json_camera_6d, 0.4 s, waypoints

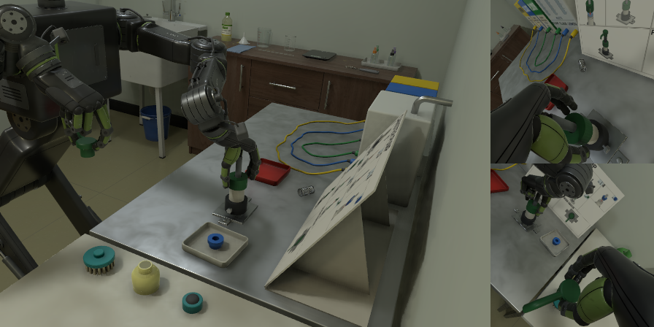R -299 -44 782, -7 88 46, 98 16 -15, 31, tips 15 23 124, 23 68 126, 6 69 125, -10 43 56, -22 42 51. L -14 34 965, -6 89 46, -73 27 -63, 58, tips 14 -9 124, 24 -82 125, 6 -82 126, -10 -43 60, -22 -40 54. Base. Camera 563, 7 -89 -46
{"right": {"position": [-0.299, -0.044, 0.782], "rotation": [0.202, -0.439, 0.875, 0.976, 0.158, -0.147], "gripper": 0.031, "thumb": [0.015, 0.023, 0.124], "index": [0.023, 0.068, 0.126], "middle": [0.006, 0.069, 0.125], "ring": [-0.010, 0.043, 0.056], "little": [-0.022, 0.042, 0.051]}, "left": {"position": [-0.014, 0.034, 0.965], "rotation": [0.685, 0.372, -0.626, -0.725, 0.273, -0.632], "gripper": 0.058, "thumb": [0.014, -0.009, 0.124], "index": [0.024, -0.082, 0.125], "middle": [0.006, -0.082, 0.126], "ring": [-0.010, -0.043, 0.060], "little": [-0.022, -0.040, 0.054]}, "base": [0.000, 0.000, 0.000]}

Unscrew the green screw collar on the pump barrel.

{"right": {"position": [-0.299, -0.043, 0.782], "rotation": [0.203, -0.439, 0.875, 0.976, 0.158, -0.147], "gripper": 0.016, "thumb": [0.017, 0.041, 0.119], "index": [0.022, 0.058, 0.123], "middle": [0.006, 0.062, 0.123], "ring": [-0.010, 0.043, 0.056], "little": [-0.022, 0.042, 0.051]}, "left": {"position": [-0.015, 0.034, 0.966], "rotation": [0.684, 0.374, -0.626, -0.726, 0.272, -0.632], "gripper": 0.056, "thumb": [0.015, -0.011, 0.124], "index": [0.024, -0.082, 0.125], "middle": [0.006, -0.083, 0.126], "ring": [-0.010, -0.040, 0.065], "little": [-0.022, -0.040, 0.059]}, "base": [0.000, 0.000, 0.000]}
